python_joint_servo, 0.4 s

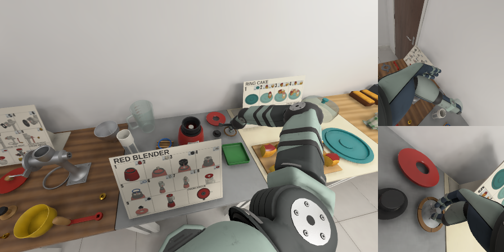R joints 103 64 36 82 32 23 -26, 490 -540 33, 1 0 -100, 69 -73 1, 13, tips 11 28 105, 20 53 105, 5 54 106, -8 36 46. L joints 168 47 67 80 73 -23 30, 491 264 693, 55 -77 -33, -70 -64 32, 81, tips 13 10 103, 18 -89 104, 3 -89 105, -11 -90 102. Torso joints 797. Base. Head -28 49. Camera 121 -37 708, 58 -32 -75, -48 -88 0
right.servo_j([1.789, 1.124, 0.620, 1.427, 0.551, 0.404, -0.455])
right.gripper.move(0.013)
right.move_thumb(0.011, 0.028, 0.105)
right.move_index(0.020, 0.053, 0.105)
right.move_middle(0.005, 0.054, 0.106)
right.move_ring(-0.008, 0.036, 0.046)
left.servo_j([2.927, 0.827, 1.175, 1.392, 1.283, -0.407, 0.529])
left.gripper.move(0.081)
left.move_thumb(0.013, 0.010, 0.103)
left.move_index(0.018, -0.089, 0.104)
left.move_middle(0.003, -0.089, 0.105)
left.move_ring(-0.011, -0.090, 0.102)
torso.move(0.797)
base.move(0.000, 0.000, 0.000)
head.move(-0.497, 0.849)

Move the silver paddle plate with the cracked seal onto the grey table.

right.servo_j([1.785, 1.124, 0.618, 1.431, 0.548, 0.408, -0.454])
right.gripper.move(0.046)
right.move_thumb(0.013, 0.006, 0.104)
right.move_index(0.020, 0.068, 0.105)
right.move_middle(0.005, 0.068, 0.106)
right.move_ring(-0.008, 0.035, 0.050)
left.servo_j([2.929, 0.827, 1.176, 1.392, 1.285, -0.408, 0.529])
head.move(-0.495, 0.849)
